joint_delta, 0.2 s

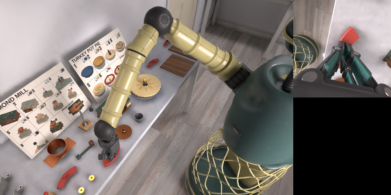R joints 131 18 30 97 -45 -51 5, 784 -135 896, 0 0 -100, 58 -81 0, 4. Torso joints 555. Base. Camera 783 335 1822, -23 -62 -75, -94 35 0

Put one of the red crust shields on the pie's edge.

R500500500500500500500496 B500500500
